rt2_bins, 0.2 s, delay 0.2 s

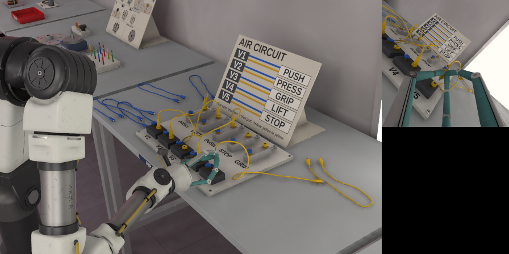R 498 -291 92, 96 -25 -13, -24 -96 13, 3, tips 0 -9 198, 5 5 198, -3 7 198. Base. Camera -669 -834 902, 78 41 -48, 43 -90 -7

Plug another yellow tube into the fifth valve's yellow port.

0 126 128 124 138 126 126 232 128 128 128 128 128 128 128 128 128 128 128 128
